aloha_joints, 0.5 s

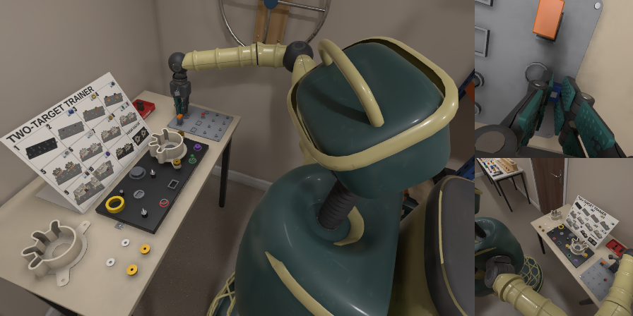R joints 121 55 50 90 -72 -77 -75, 794 -442 30, 0 0 -100, 98 22 0, 13. Torso joints 421. Base. Camera 101 324 737, 31 -64 -70, -85 -51 9
[2.114, 0.953, 0.881, 1.576, -1.257, -1.344, -1.313, 0.12, 0.421, 0.000, 0.000, 0.000]

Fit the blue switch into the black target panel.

[2.157, 0.957, 0.904, 1.584, -1.242, -1.403, -1.305, 0.00, 0.420, 0.000, 0.000, 0.000]
